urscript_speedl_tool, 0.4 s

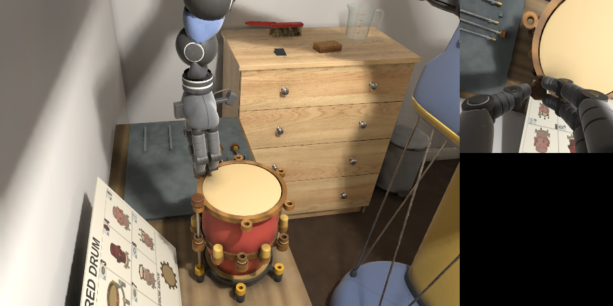R -53 509 677, 0 100 -1, 40 -1 -92, 16, tips 0 -19 176, 15 17 177, -15 20 178. Base. Camera 782, 2 58 81, 100 -3 0

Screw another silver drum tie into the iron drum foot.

speedl(in_tool([0.004, 0.002, 0.000, 0.00, -0.01, 1.82]), a=5)
rq_move(254)
set_thumb([0.000, 0.000, 0.000])
set_index([0.000, 0.000, 0.000])
set_middle([0.000, 0.000, 0.000])
set_base([0.000, 0.000, 0.000])
